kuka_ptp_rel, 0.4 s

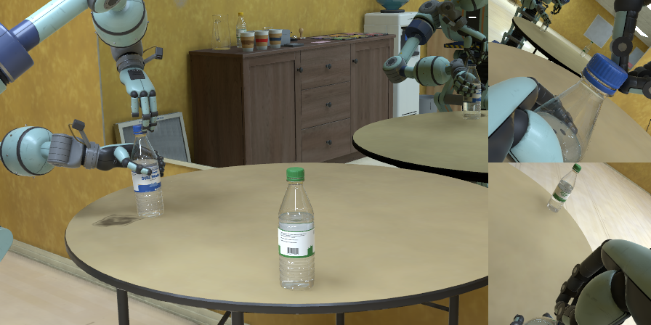R joints 128 18 -138 91 120 -99 166, 510 -224 961, -1 -3 -100, -45 -89 3, 0, tips 22 44 120, 23 54 125, 6 54 123, -10 43 56. L joints 51 6 -81 98 -14 -53 144, 514 -238 864, 22 -92 -34, -97 -22 -5, 34, tips 13 -20 123, 21 -68 124, 5 -70 124, -12 -77 121. Torso joints 313. Camera -678 -1660 1294, 71 67 -22, 68 -73 -3

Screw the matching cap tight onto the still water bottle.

R: PTP_REL {A1 0.03, A2 0.03, A3 0.00, A4 0.06, A5 -0.01, A6 0.01, A7 0.02}
R: GRIP(45.3)
R: SET_thumb({thumb_x -4.2, thumb_y -35.5, thumb_z 5.2})
R: SET_index({index_x 0.9, index_y 25.4, index_z 3.2})
R: SET_middle({middle_x 0.2, middle_y 22.2, middle_z 3.2})
R: SET_ring({ring_x 0.0, ring_y -2.2, ring_z 8.2})
L: PTP_REL {A1 -0.03, A2 0.06, A3 0.01, A4 0.04, A5 -0.02, A6 0.02, A7 -0.01}
L: GRIP(12.4)
